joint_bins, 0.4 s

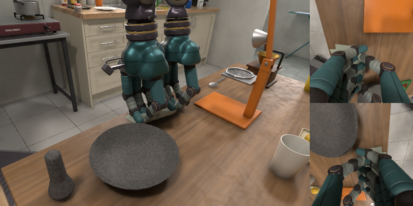R joints -4 68 12 67 -47 52 -87, 869 -40 43, 12 -6 -99, -58 80 -12, 0, tips 0 -8 229, 37 -7 228, 0 17 238, -37 -4 231. L joints -11 83 -25 34 14 59 136, 977 48 39, 13 -14 -98, 70 -69 19, 0, tips 0 10 229, 37 10 228, 0 -16 237, -37 4 229. Torso joints 80. Camera 863 -561 399, 4 86 -52, 100 -1 7

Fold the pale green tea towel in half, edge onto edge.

123 124 124 132 122 125 131 0 128 128 128 128 128 128 128 128 128 128 128 128 127 124 129 132 128 126 126 0 128 128 128 128 128 128 128 128 128 128 128 128 128
